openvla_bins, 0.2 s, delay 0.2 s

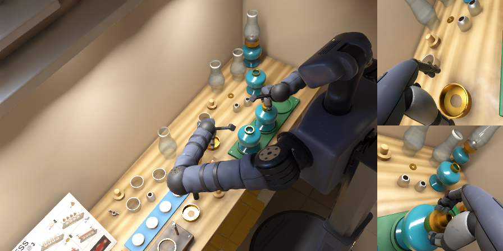R 339 -88 1684, 11 59 80, -15 -79 60, 37, tips 15 21 124, 23 72 125, 6 73 125, -10 43 56, -22 42 51. L 103 47 1729, 11 60 80, 3 80 -60, 96, tips 15 12 123, 23 -106 124, 6 -106 125, -10 -40 66, -21 -39 59. Base. Camera 1479, -11 -60 -79

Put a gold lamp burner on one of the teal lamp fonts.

128 127 127 127 129 129 97 128 117 130 128 133 129 128 133 129 128 128 128 128 128 128 128 128 128 128 128 128 255 128 128 128 128 128 128 128 128 128 128 128 128 128 128 128 128 128 128
